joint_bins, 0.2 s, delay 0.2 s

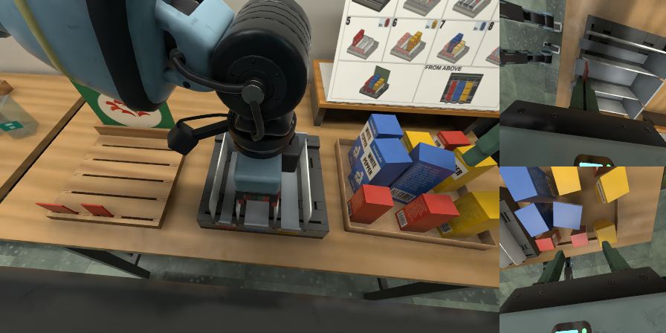R joints 132 70 -81 119 105 -106 52, 411 -341 1033, 0 0 -100, -1 -100 0, 70. L joints 142 15 -99 117 -70 78 7, 360 7 978, 0 -1 -100, 100 -1 0, 2. Torso joints 381. Base. Camera 196 6 1273, 58 5 -81, 8 -100 0

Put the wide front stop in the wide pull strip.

127 128 128 128 128 128 128 162 128 127 124 129 126 124 128 0 129 128 128 128
